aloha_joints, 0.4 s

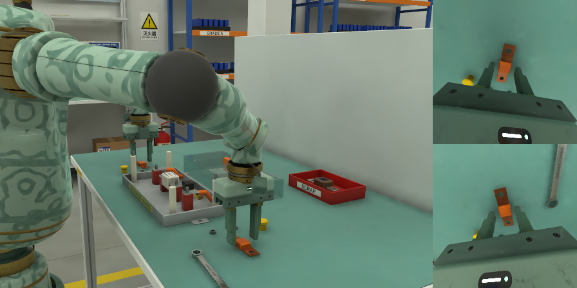R joints 96 66 -110 111 103 -81 -20, 432 -340 25, -1 0 -100, -100 -1 1, 42. L joints 64 65 -72 112 102 -98 -15, 433 326 24, 0 -1 -100, 100 -1 0, 42. Torso joints 286. Base. Camera 25 -1007 392, 45 87 -22, 89 -46 0
[1.125, 1.131, -1.258, 1.948, 1.774, -1.715, -0.257, 0.38, 1.668, 1.151, -1.923, 1.934, 1.799, -1.420, -0.350, 0.38, 0.286, 0.000, 0.000, 0.000]

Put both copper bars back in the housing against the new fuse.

[1.104, 1.126, -1.262, 1.935, 1.745, -1.688, -0.265, 0.38, 1.678, 1.138, -1.965, 1.920, 1.776, -1.376, -0.361, 0.38, 0.285, 0.000, 0.000, 0.000]
